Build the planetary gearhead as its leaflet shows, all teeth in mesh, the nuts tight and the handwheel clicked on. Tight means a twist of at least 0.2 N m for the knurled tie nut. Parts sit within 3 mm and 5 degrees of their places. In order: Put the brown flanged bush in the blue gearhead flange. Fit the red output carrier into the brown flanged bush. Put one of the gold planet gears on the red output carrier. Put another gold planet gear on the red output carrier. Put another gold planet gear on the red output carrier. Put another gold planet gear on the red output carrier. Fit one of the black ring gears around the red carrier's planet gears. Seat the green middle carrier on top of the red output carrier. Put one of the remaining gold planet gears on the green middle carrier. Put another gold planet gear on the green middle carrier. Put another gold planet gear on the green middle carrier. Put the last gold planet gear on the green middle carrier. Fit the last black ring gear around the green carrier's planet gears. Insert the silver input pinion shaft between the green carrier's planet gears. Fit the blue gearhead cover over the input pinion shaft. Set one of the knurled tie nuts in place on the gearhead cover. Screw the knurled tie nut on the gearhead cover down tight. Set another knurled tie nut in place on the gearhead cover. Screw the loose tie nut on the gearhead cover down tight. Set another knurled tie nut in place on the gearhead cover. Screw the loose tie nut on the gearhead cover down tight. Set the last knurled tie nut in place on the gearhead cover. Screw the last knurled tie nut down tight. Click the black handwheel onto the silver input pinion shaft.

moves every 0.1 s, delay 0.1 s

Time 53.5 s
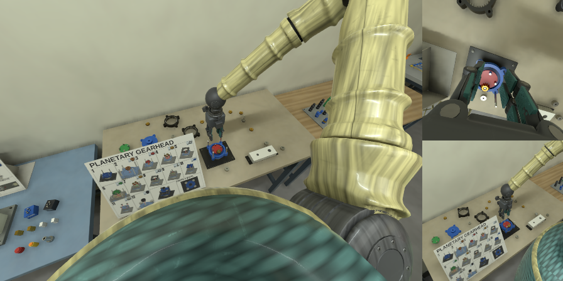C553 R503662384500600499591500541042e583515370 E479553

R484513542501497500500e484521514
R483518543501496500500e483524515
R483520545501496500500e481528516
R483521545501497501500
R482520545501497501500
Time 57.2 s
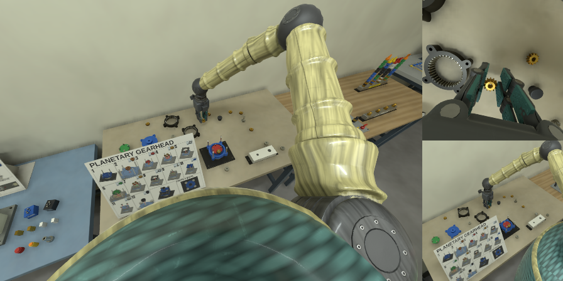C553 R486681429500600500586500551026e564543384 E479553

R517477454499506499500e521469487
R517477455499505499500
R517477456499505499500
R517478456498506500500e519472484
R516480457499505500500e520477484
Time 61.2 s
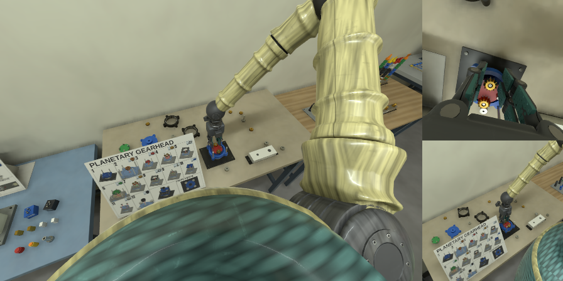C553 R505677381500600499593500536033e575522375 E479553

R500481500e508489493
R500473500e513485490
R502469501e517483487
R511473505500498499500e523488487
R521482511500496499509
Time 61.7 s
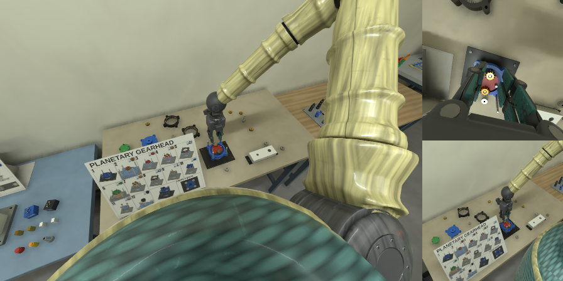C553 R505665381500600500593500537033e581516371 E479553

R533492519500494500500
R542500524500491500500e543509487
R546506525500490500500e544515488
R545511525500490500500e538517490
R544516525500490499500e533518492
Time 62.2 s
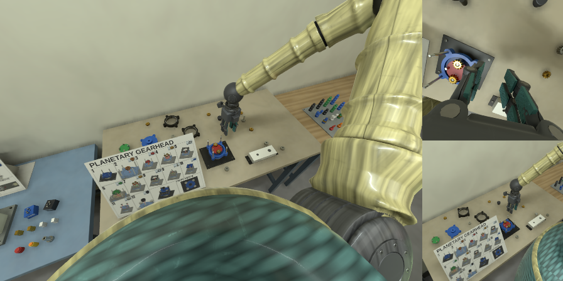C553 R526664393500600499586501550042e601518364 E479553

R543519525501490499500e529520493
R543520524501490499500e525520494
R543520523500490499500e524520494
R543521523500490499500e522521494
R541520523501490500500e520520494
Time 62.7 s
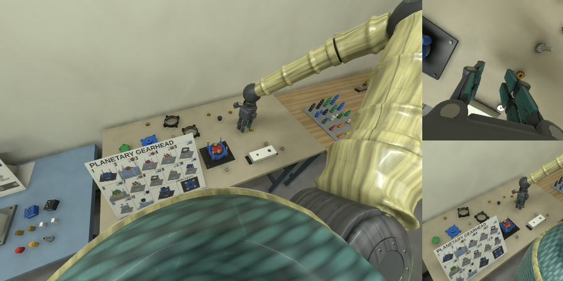C553 R550674406500600499575501566042e618529360 E479553

R537518521501490500500e518519494
R532515518501492499500e513515496
R523511513501495499500e508511498
R514506508500497500500
R506502504500498500500
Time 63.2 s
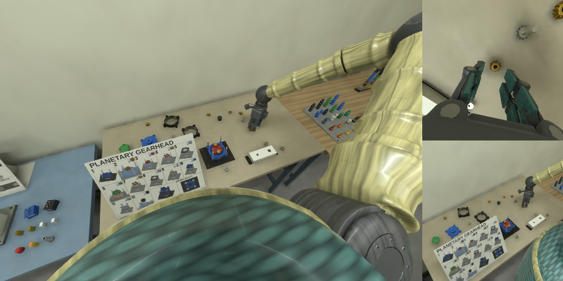C553 R567683415500600499565501576042e627539357 E479553

hold
R499499500501500499500
hold
hold
R499507497
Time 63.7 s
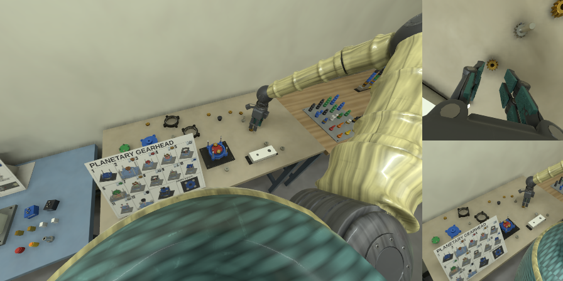C553 R568683416501600499564500577042e627540357 E479553

R498514496
R498516497500499500500
R499515498
R500512499e499508503
R500508499
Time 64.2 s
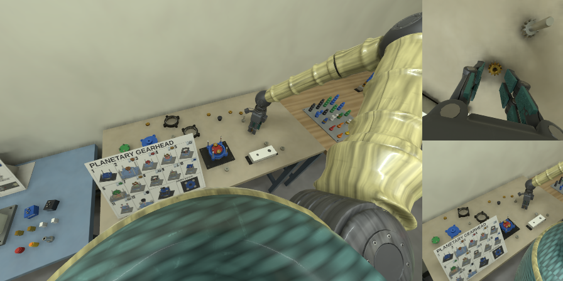C553 R568691415501600499563500577042e624542360 E479553

hold
R499500499
R499500499500500501460
R500500499500500501460
R500499499500500500460
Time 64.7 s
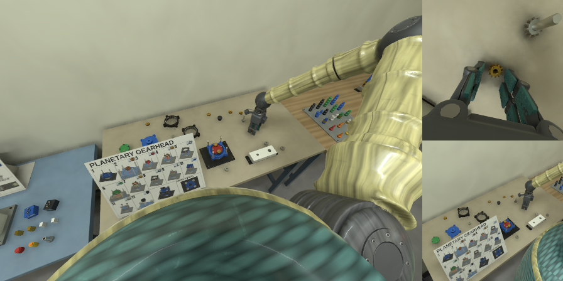C553 R568692415500600499563501577034e625544360 E479553

hold
hold
hold
R499491499
R498483498500499500500
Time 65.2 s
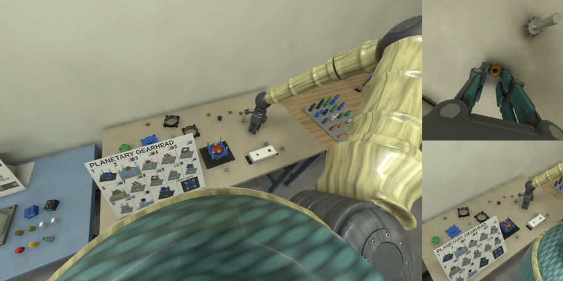C553 R568692415500600499563501577026e625544360 E479553

R490478492500494500500
R481476486500489500500e502487494
R474477481500485499500e498486497
R471480477499483499500e495486499
R469482475499481500500e492486501
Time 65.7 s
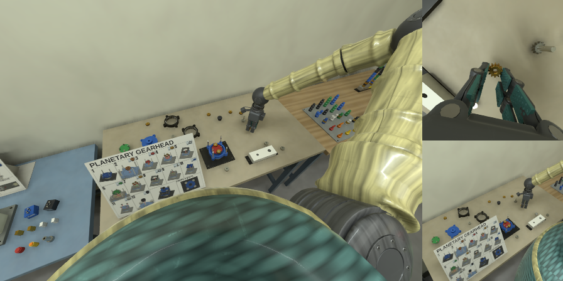C553 R559680408501600500548500588026e626537357 E479553

R468481475500481500500e491486501
R469481475500482500500e489486502
R468481475499481500500e489486502
R468482475499481500500e488487503
R469483475499482500500e486487504
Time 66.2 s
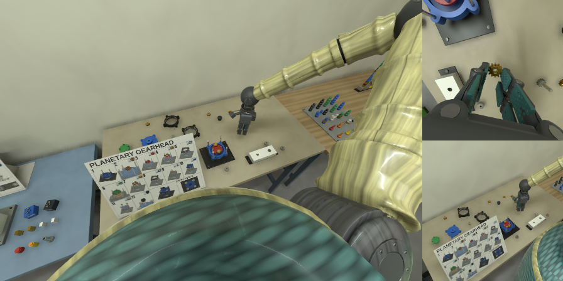C553 R542670395501600500514500599026e620529358 E479553

R469482476500482501500e486486503
R468482475500481501500e484486504
R470486476499483500500e482489506
R472491478499484500500e480492508
R474499480500485500500e479496510
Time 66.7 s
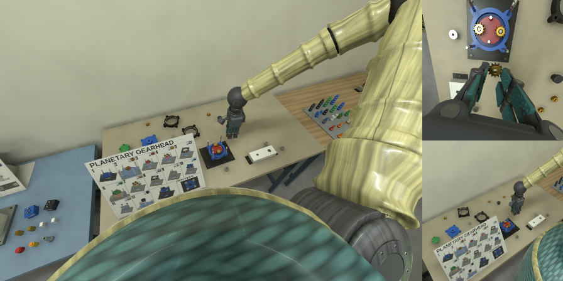C553 R525661382501600500480501598026e611521361 E479553

R478506482500487500500
R486517488
R493526494499497501500
R498524499e492516511
R500517500e496512507
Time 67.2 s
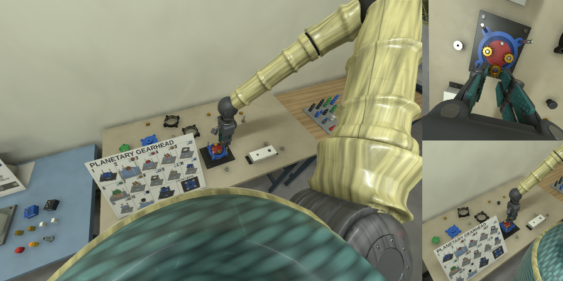C553 R517669375501600499464501593026e599523367 E479553

R500508500e498506503
Re500502501
R499499499
hold
hold
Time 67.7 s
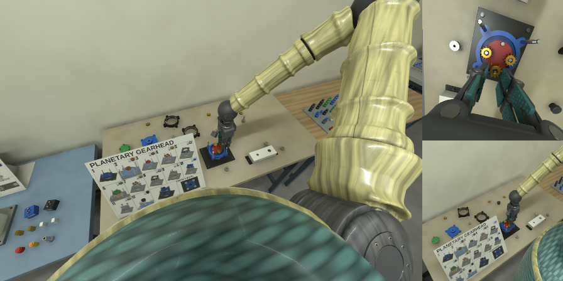C553 R517673375500600499464501593026e598526369 E479553

hold
R500501499501501500500
R500503499501502500500
R500504499500502500500
R500505500
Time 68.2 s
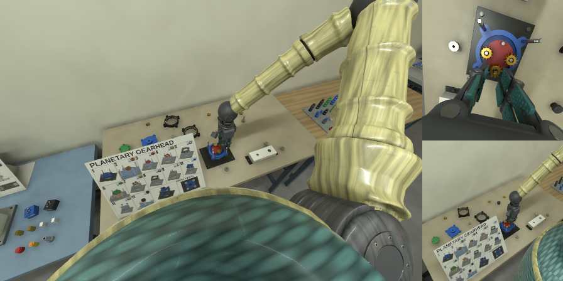C553 R517674375500600500466500594026e598527370 E479553

R500505500
R500505500500499500500
R500505500500498500500
R500505500500498500500
R500504500
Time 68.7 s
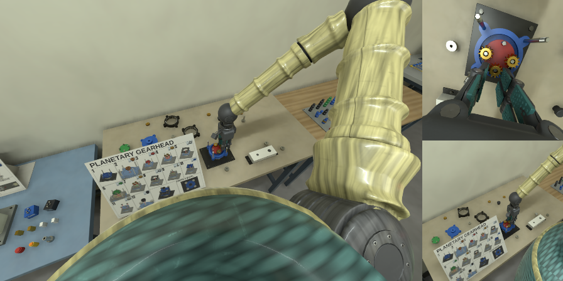C553 R517677375500600499465501594026e596528371 E479553

hold
hold
hold
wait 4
R500500500500500500510
R500500500500500500507
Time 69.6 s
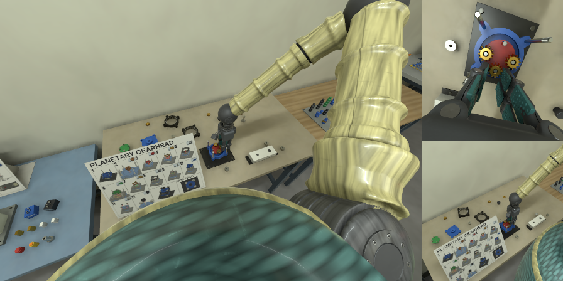C553 R517677375500600499464501593026e596529371 E479553

hold
hold
R499499499
R499492499
R499484500
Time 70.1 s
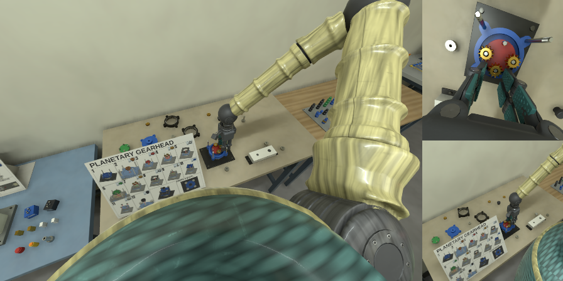C553 R517677375500600499464501593033e596529371 E479553

R500476500
R499469501e511482487
R496472508e508486490
R493480518500499499509e501492496
R489490532500497499500e493500503
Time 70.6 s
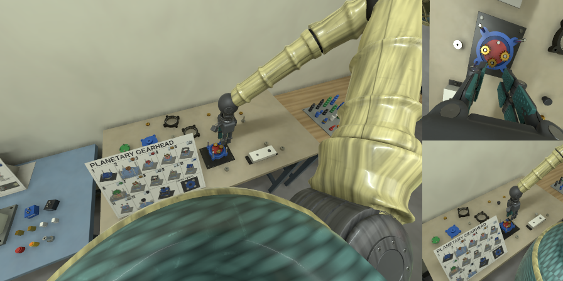C553 R516664378500600500464500593033e600521366 E479553

R485498542500496500500e486507509
R483503548500496500500e482511513
R484506548500497500500e481514514
R484511547501496500500e480517515
R484514546501496500500e479520516
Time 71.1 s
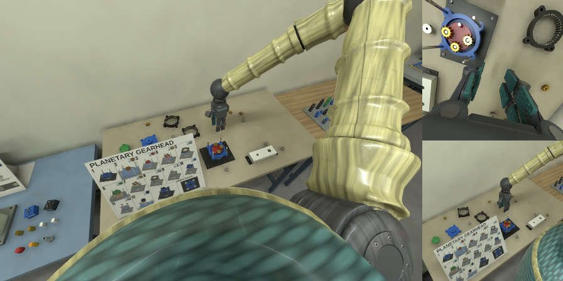C553 R509664401501600499458501591042e593525371 E479553

R484516546501496500500e478522516
R485518546501496500500e477523515
R485518546501496500500e477525514
R484518546501496501500e477527514
R484518546501496501500e476528513
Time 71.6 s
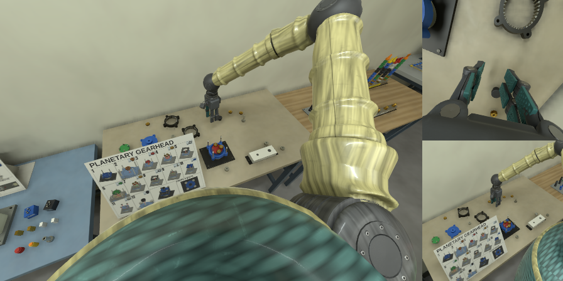C553 R500673427501600499451502587042e580537379 E479553

R485517545501496500500e474528512
R486516541502497500500e477527510
R488514535502497500500
R492510525
R494506517501498500500
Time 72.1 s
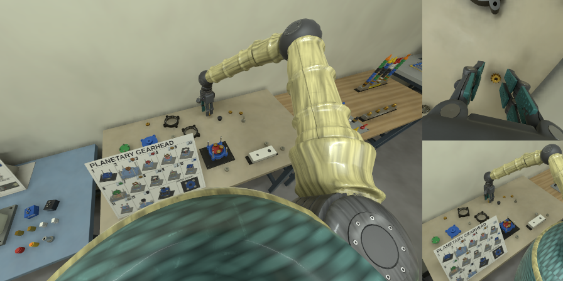C553 R493682449501600498445502584042e567553385 E479553

R497503508
hold
hold
R501506498501499500500
R502513496
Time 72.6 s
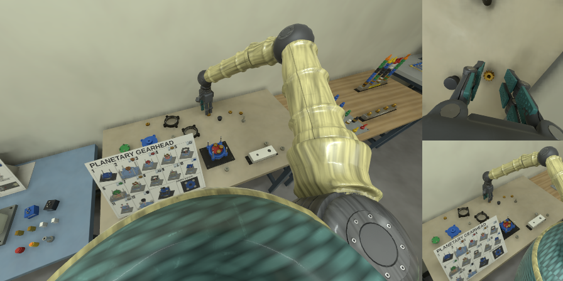C553 R492684452501600499444501583042e564556387 E479553

R501517496500498501500
R500516498
R500512499501499500500
R500507500e500507501
R499503499
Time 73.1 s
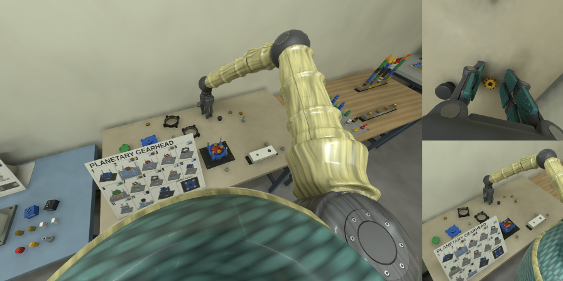C553 R492692451500600500442500581042e563560387 E479553

R500501499500500500500
hold
R500500500500500500460
R500500500500500500460
R500499500500500500460
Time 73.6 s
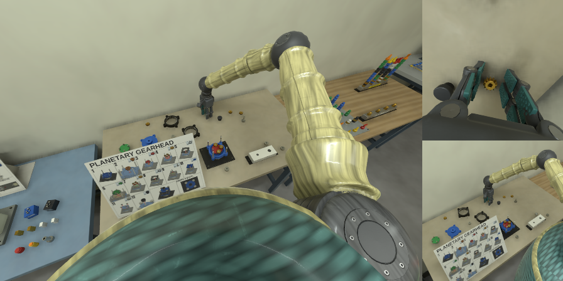C553 R492692451500600500442500581035e564561387 E479553

hold
hold
hold
R499491498
R500482496
R501476485500502500500
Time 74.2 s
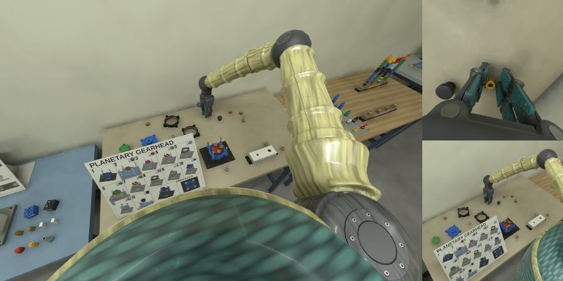C553 R492690450500600500442500581026e564560387 E479553

R502475470500503500500
R503475459500504500500e518468492
R503478452499505500500e519470491
R504480449498505499500e516470490
R504480449498505499500e514470489
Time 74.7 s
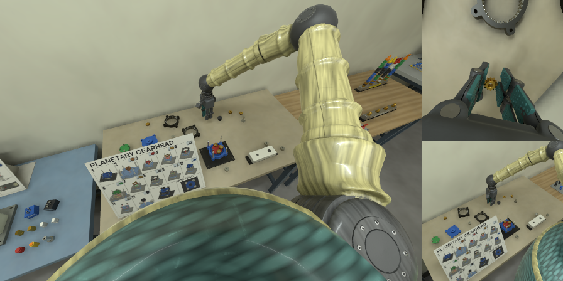C553 R494678431500600501448499585026e572545383 E479553

R504479448499506500500e513470488
R503479448499506500500e512471488
R504480448499505499500e510473488
R504481449499505499500e508475488
R504482452499505500500e507477488
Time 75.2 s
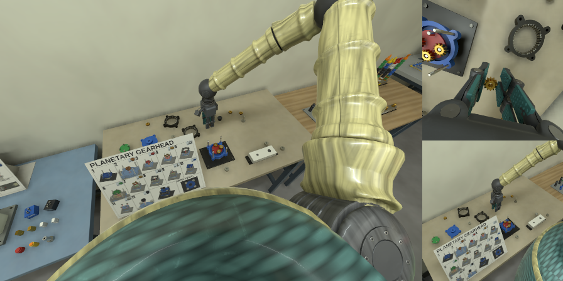C553 R496666403500600501457499590026e579528377 E479553

R503484454499505500500e505479489
R503491452498505499500e501483492
R503498450499505499500e497486494
R503505454499504500500e494491497
R503510462499504500500e492497501
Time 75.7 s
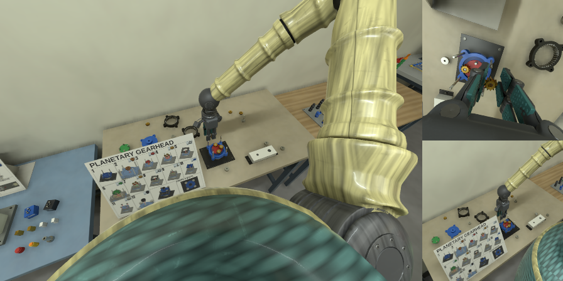C553 R498661377500600500465500594026e581516371 E479553

R502518477e489507507
R501525489e487514510
R500523498e490515509
R500517500
R500508499
